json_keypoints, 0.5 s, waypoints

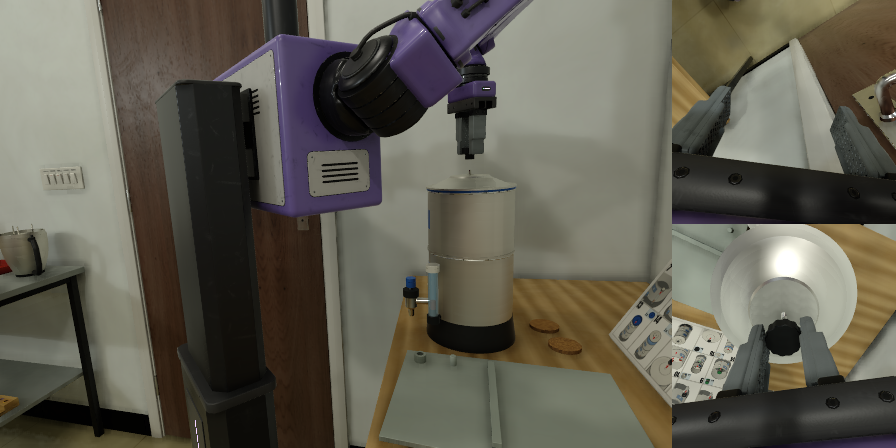R 391 -128 399, 0 0 -100, 31 95 0, 31. L 325 385 312, 0 0 -100, 0 100 0, 94. Base. Camera -271 -642 398, 53 83 -17, 84 -55 -6
{"right": {"points": [390.7, -128.2, 519.3, 382.8, -151.9, 399.2, 398.4, -103.6, 399.4]}, "left": {"points": [325.7, 385.0, 432.4, 325.5, 441.8, 312.3, 325.3, 327.8, 312.5]}, "base": [0.0, 0.0, 0.000]}

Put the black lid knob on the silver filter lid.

{"right": {"points": [391.0, -128.0, 504.1, 383.5, -150.6, 384.0, 398.4, -104.5, 384.2]}, "left": {"points": [325.8, 385.1, 432.3, 325.6, 441.9, 312.2, 325.3, 327.9, 312.4]}}
